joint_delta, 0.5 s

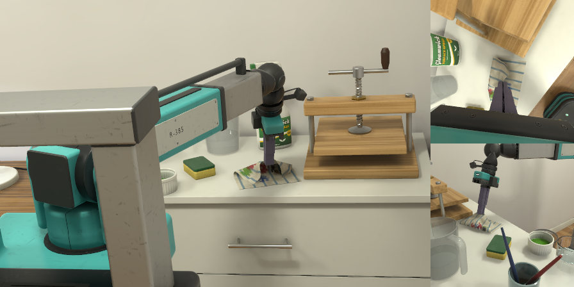R joints 23 89 153 14 -73 46, 762 -229 880, 34 11 -93, -88 -30 -36, 2. Torso joints 623. Camera -1041 -493 1565, 92 21 -33, 19 -98 -9

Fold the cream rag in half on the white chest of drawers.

R539459455598594416499
